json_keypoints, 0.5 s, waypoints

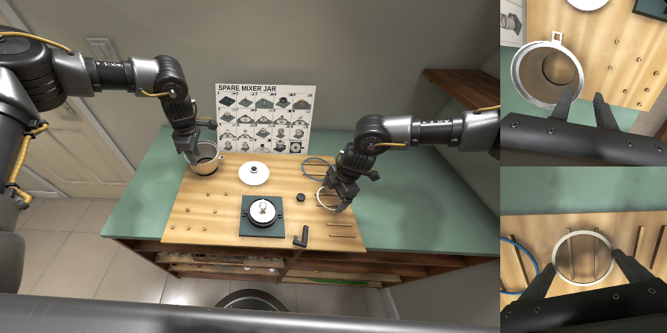R 494 -276 43, 0 0 -100, -98 -21 0, 101. L 567 224 145, 0 0 -100, -100 0 0, 36. Base. Camera 128 4 621, 65 3 -76, 5 -100 0
{"right": {"points": [494.4, -276.0, 163.2, 553.3, -263.4, 43.1, 434.9, -288.3, 43.3]}, "left": {"points": [567.1, 224.6, 264.8, 538.9, 224.4, 144.8, 594.7, 224.5, 144.7]}, "base": [0.0, 0.0, 0.000]}

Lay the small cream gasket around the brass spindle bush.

{"right": {"points": [454.1, -138.8, 243.8, 507.8, -127.4, 123.4, 398.8, -150.4, 124.2]}, "left": {"points": [566.6, 224.7, 265.0, 538.5, 224.5, 145.0, 594.3, 224.5, 144.9]}}
